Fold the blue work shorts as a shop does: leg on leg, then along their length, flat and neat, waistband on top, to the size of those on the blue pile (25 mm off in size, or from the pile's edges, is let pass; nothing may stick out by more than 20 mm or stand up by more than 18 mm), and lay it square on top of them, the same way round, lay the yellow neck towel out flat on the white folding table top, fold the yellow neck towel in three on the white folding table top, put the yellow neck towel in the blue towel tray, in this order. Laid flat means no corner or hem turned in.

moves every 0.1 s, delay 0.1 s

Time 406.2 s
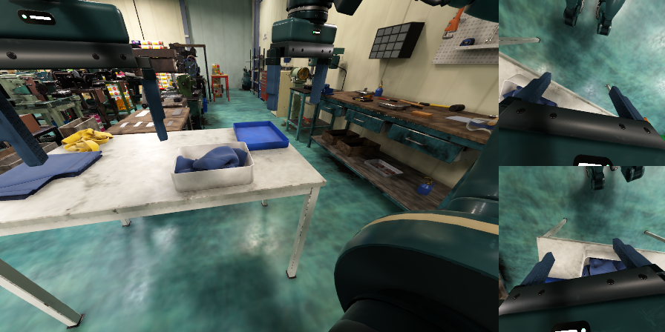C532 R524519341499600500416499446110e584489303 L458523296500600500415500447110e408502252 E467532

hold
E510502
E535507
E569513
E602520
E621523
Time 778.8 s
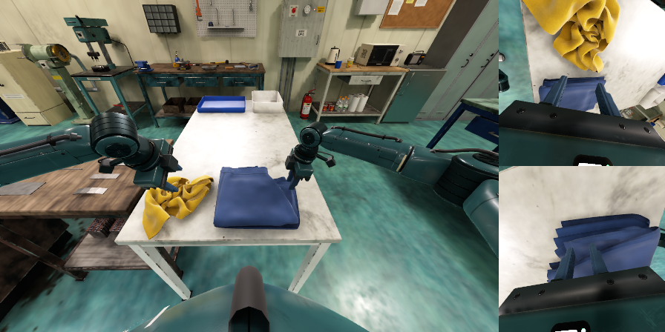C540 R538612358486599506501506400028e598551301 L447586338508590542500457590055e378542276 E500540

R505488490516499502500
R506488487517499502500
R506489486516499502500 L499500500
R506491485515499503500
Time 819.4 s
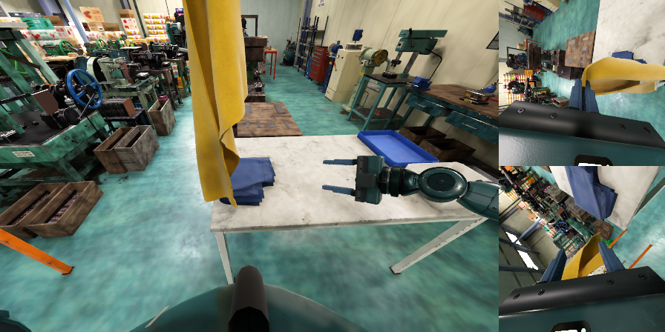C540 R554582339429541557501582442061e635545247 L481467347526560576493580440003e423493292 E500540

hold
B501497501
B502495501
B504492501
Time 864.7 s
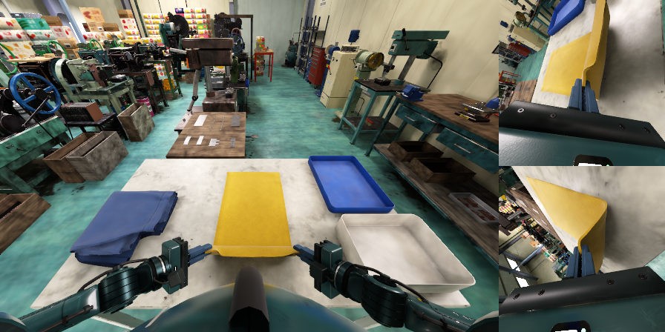C540 R536629307450556566501576435003e626579235 L472629307565549558499577436003e377580233 E500540

R501500501
hold
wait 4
R500500501 L500500501
R500500502 L499500502 B499500500
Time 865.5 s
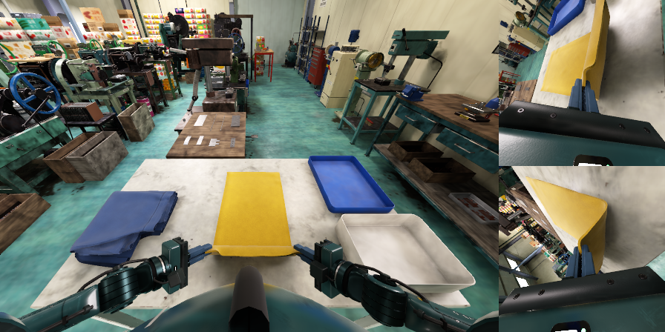C540 R536629307450556566501576435003e626579235 L472628307565549558499577436003e377580233 E500540

R500500503 L499500504 B497500500
R500500505 L499500505 B495499500
R500500506 L500500506 B493499500
R500500508 L500500507 B492499500
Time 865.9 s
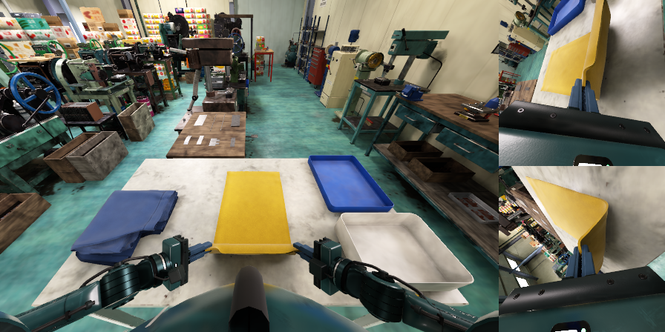C540 R536629309450556566501576435003e626579236 L472629309565549558499577436003e377580235 E500540

R500500510 L499500509 B491500500
R499500511 L498500511 B489500500
R499500512 L499500512 B488500499
R499500513 L499500513 B487499499
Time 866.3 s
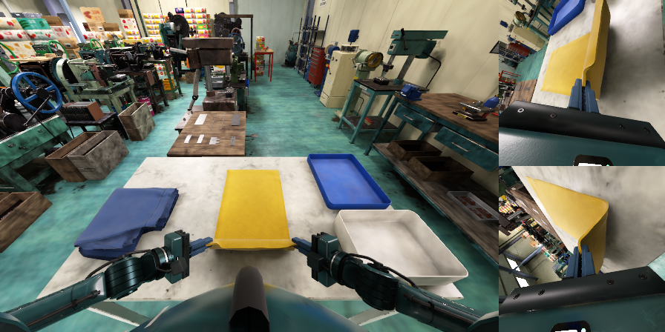C540 R535629313450556566501576435003e625580239 L472629313565549558499577436003e377580238 E500540

R500500514 L499500514 B486499500
R500500515 L499500516 B485499500
R499500515 L498500516 B484499500
R498500516 L498500516 B483499499
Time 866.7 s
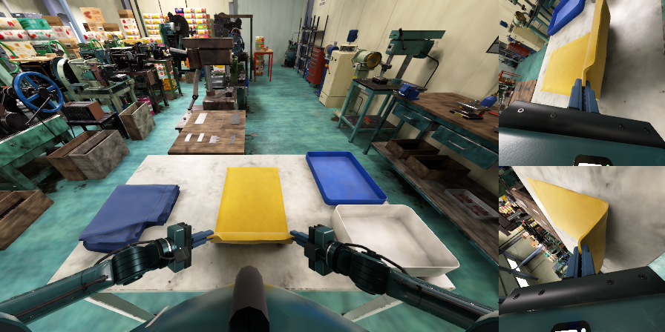C540 R535629319450556566501576435003e624581243 L471629319565549558499577436003e377581243 E500540

R499500518 L499500517 B483499499
R499500518 L499499518 B483499499
R499500517 L498500517 B483499500
R499500517 L498500517 B483499500
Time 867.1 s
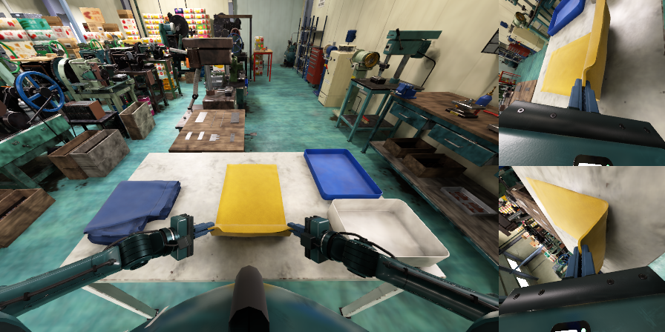C540 R534629326450556566500576435003e622583248 L471629326565549558499577436003e378580249 E500540

R499499516 L498499517500499500500 B483499500
R499500517 L498500517 B483499500
R499500517 L499501516 B483499500
R500500516 L499500515e501495515 B484499499
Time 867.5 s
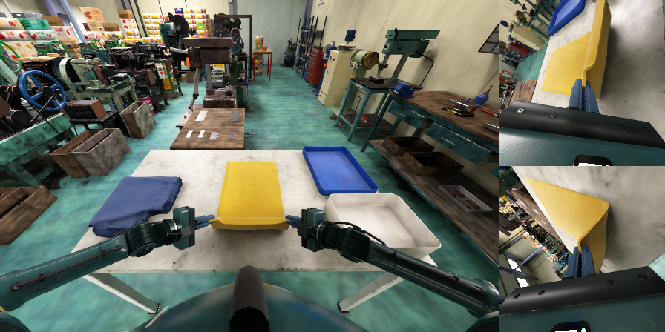C540 R534629333450556566500576435003e621584253 L470629333564549559500577436003e379580254 E500540

R499500515 L499500515 B485499499
R499500514 L498500515 B486499500
R499500513 L498500513 B487499500
R499499512 L499500511 B488499500
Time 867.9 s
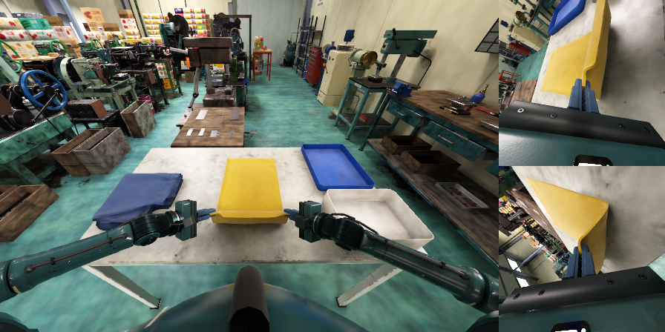C540 R533628339450556566501576435003e619584258 L470628339564549559500577436003e380578260 E500540

R500500511 L499500510 B490500499
R500500509 L499500509 B491500500
R500500508 L499500508 B492500500
R500500506 L500500506 B494499500
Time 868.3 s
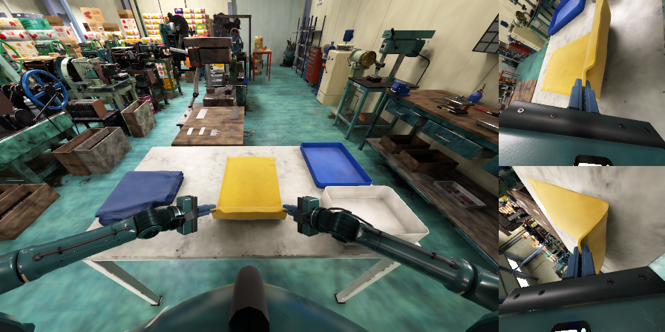C540 R533628344450556566501576435003e618584261 L469628343564549559500577436003e381576263 E500540

R500500504 L500500505 B496499500
R500500503 L499500503 B497500500
hold
R500500500
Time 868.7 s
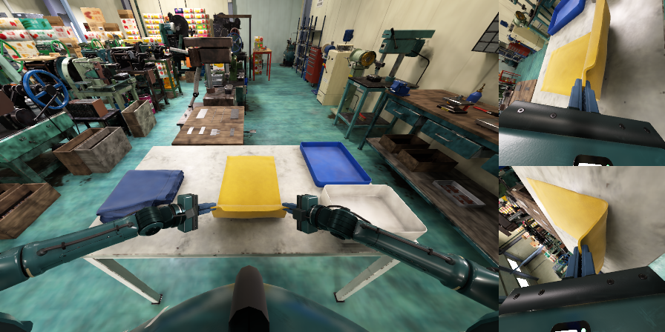C540 R533628345450556566501576435003e617584262 L469628345564549559500577436003e381576264 E500540

L500500500
hold
hold
hold
R500500500
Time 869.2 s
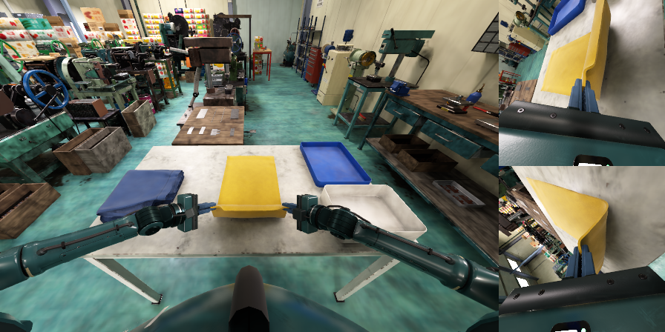C540 R533628345450556566501576435003e617584262 L469628345564549559500577436003e381576265 E500540

hold
R500499500e501502501 L500499500e499501500
Re502503501 Le498503500
Re503505502 Le497505500
Re503506502 Le497506500
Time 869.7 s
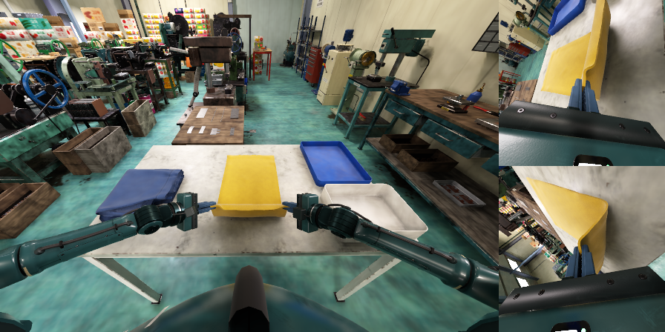C540 R533626345450556566501576435003e617583262 L469626345564549559500577436003e381575265 E500540

Re504508502 Le496508500
Re504509503 Le496509500
Re504511503 Le496510500
Re504511503 L500499500e496510500
